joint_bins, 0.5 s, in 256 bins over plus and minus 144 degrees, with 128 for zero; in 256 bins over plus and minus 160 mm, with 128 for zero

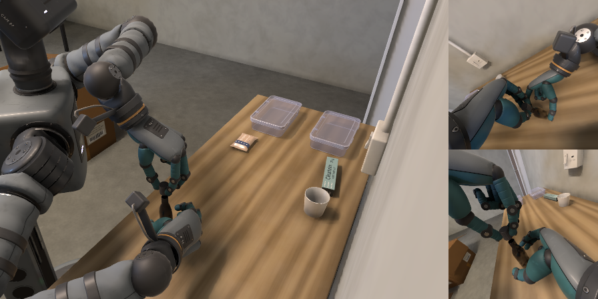R joints 121 119 -119 123 134 -64 0, 272 -224 801, -25 80 -55, 96 29 0, 50, tips 15 14 124, 24 79 125, 6 79 125, -10 40 67, -21 39 60. L joints 122 -17 -79 93 84 -85 85, 274 -222 886, 0 0 -100, -87 50 0, 10, tips 15 -32 124, 24 -57 126, 7 -57 125, -10 -42 56, -22 -42 51. Torso joints 499. Camera 214 -754 1346, 26 78 -58, 96 -28 4

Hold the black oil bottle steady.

128 128 128 128 128 128 128 134 128 128 128 128 128 128 128 128 128 128 128 128 128 128 128 129 128 127 129 128 130 129 0 128 128 128 128 128 128 128 128 128 128 128 128 128 128 128 129
